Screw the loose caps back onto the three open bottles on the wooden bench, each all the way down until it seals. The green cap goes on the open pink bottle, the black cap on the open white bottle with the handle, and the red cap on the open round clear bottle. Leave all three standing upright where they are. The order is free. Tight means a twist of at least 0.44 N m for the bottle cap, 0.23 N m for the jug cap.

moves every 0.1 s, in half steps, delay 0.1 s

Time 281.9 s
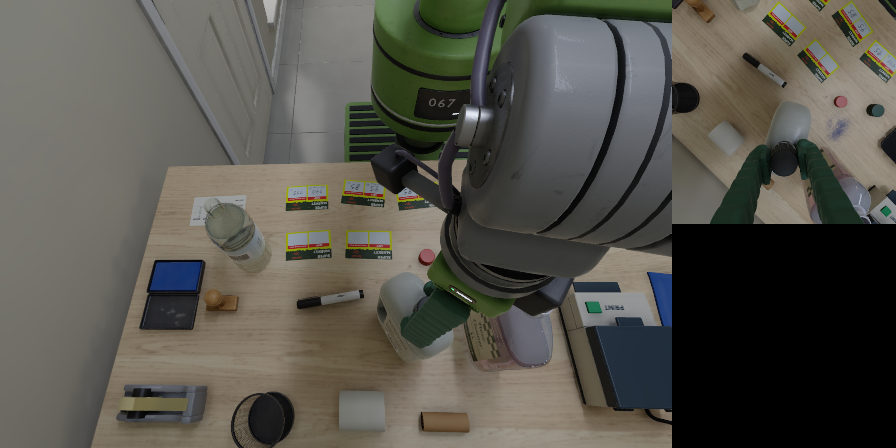C565 R519612267500600500569500573034e538500356

R500512500500614500500
R500512500502614501500
R500512500502612501500
R500512500500612500500
R500512500500614500500
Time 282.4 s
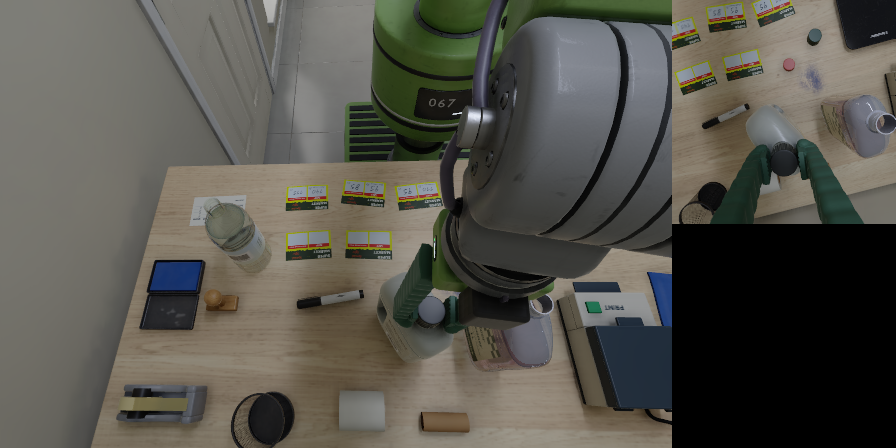C565 R519613267500600500597500475034e538500356

R500510500500614500500
R500510500500612500500
R500510500500612500500
R500510500501612498500
R500510500501612498500
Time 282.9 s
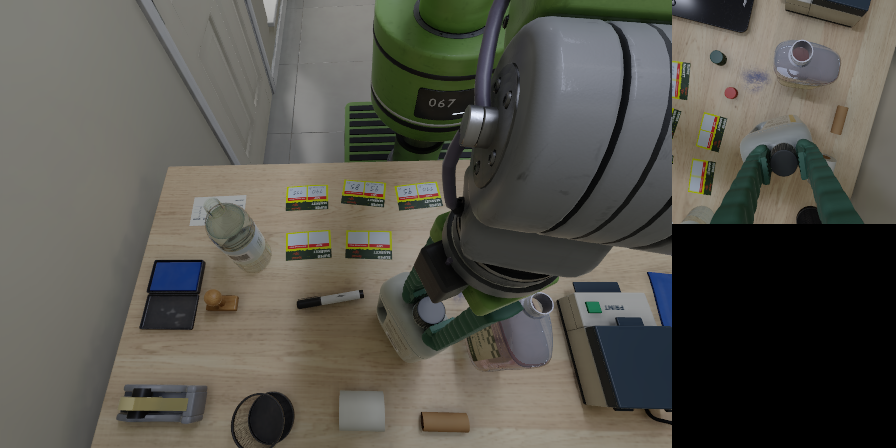C565 R519613267500600500525500403034e539500357

R500510500500614500500
R500510500500614500500
R500510500500612500500
R500510500500612500500
R500510500500614500500
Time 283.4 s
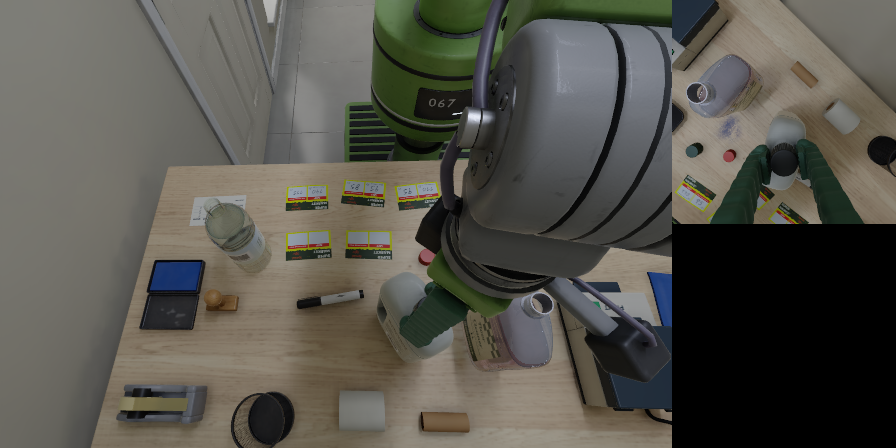C565 R519613267500600500427500431034e539500357

R500510500500608500500
R500506500500584500500
R500504500500556500514
R500502500500530500500
hold
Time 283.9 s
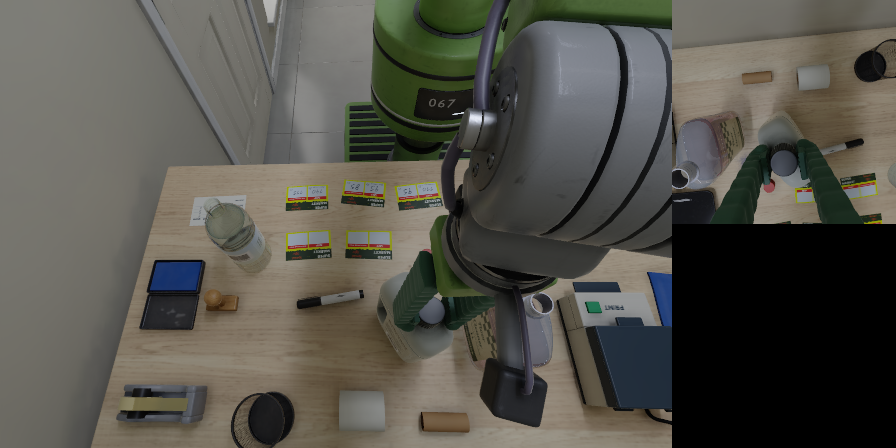C565 R519613267500600500400500501034e539500357

hold
hold
hold
hold
hold
R500498500500496500500
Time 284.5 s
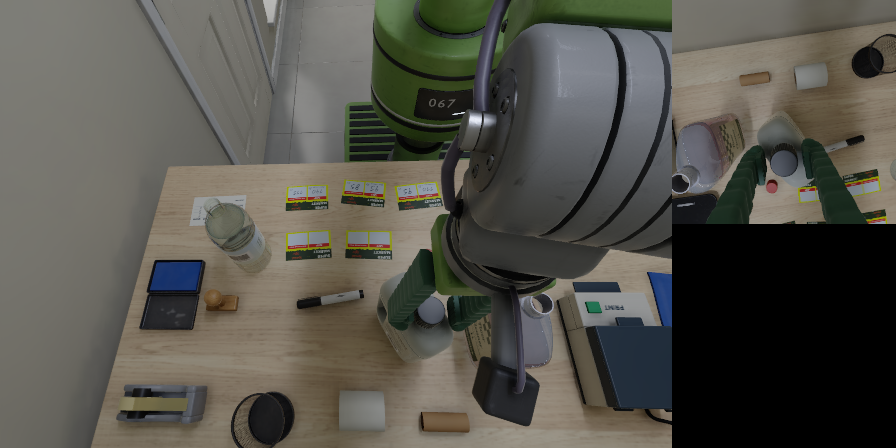C565 R519613267500600500400500503048e539500357

R500482500500472500500
R500464500500444500500
R500460500500418500500
R500470500500400500466
R500484500503392499500
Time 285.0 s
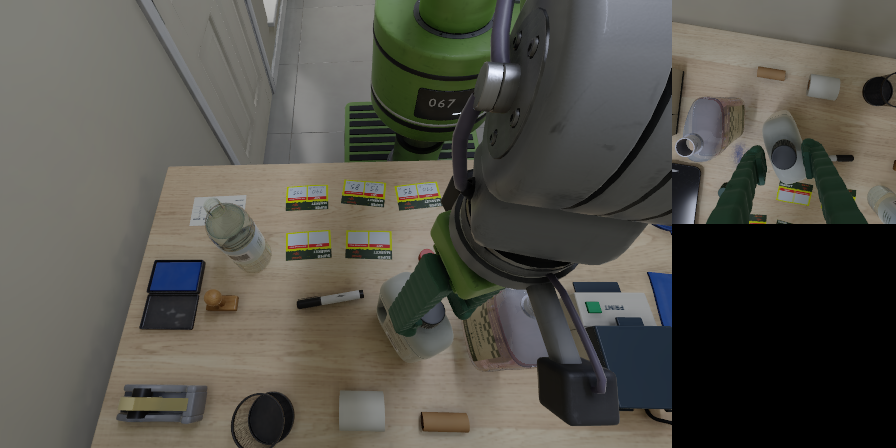C565 R519607267500600499407500464048e539498358

R500494500502392501500
R500500500500398500500
R500500500500408500500
R500500500500428500500
R500502500500452500481
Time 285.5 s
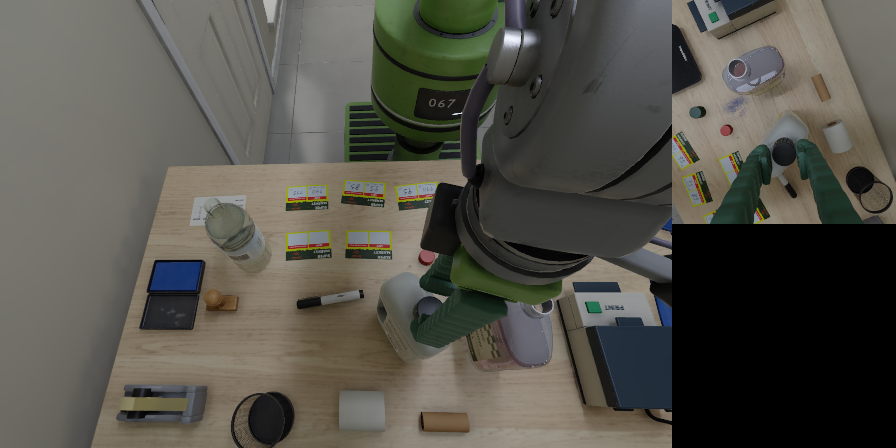C565 R518605267500600500478500403029e539498358

R500502500500476500500
hold
hold
hold
R500506500
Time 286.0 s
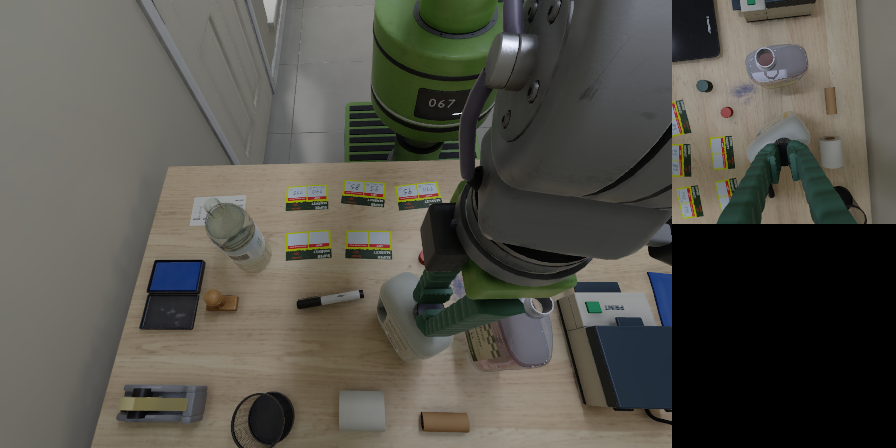C565 R518605267500600500500500400010e539498358

R500512500
R500518500
R501524503
R501534503
R501540503
